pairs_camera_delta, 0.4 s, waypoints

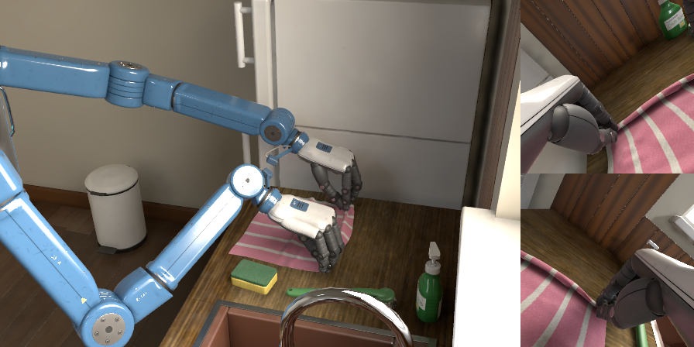R 161 202 1532, 32 86 41, 90 -14 -42, 0, tips 21 54 178, 30 71 178, 5 69 178, -18 70 173, -40 73 155. L 227 79 1730, 31 86 41, -90 12 42, 0, tips 21 -59 177, 30 -72 179, 5 -71 178, -18 -70 173, -39 -73 155. Camera 1001, -4 -86 -52

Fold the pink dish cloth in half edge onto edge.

R: thumb thumb_x=+2 thumb_y=+18 thumb_z=-6 index index_x=-1 index_y=-9 index_z=-3 middle middle_x=+0 middle_y=-4 middle_z=-2 little little_x=+0 little_y=+0 little_z=+0 | L: position x=+0 y=+0 z=+0 grip=+1 thumb thumb_x=+2 thumb_y=-14 thumb_z=-5 index index_x=-1 index_y=+9 index_z=-3 middle middle_x=+1 middle_y=+5 middle_z=-2 little little_x=+0 little_y=+0 little_z=+0
